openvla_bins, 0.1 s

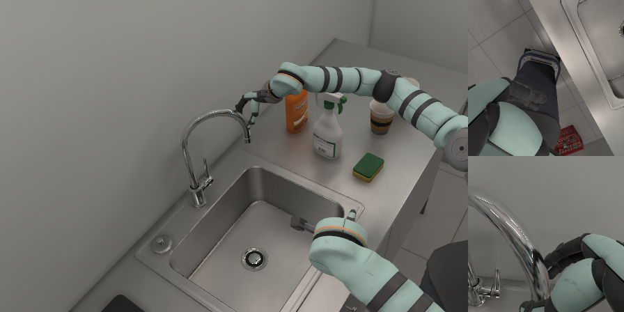R 28 -100 1293, -33 85 41, -53 -52 67, 39, tips 13 14 105, 18 65 105, 3 66 105. L 223 154 843, 41 -39 83, -11 -92 -38, 81, tips 13 10 103, 18 -89 104, 3 -90 105. Camera 1156, -12 -68 -72

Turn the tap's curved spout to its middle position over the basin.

129 130 126 128 129 129 103 128 130 128 128 124 128 128 124 128 128 128 128 128 128 128 255 128 128 128 128 128 128 128 128 128
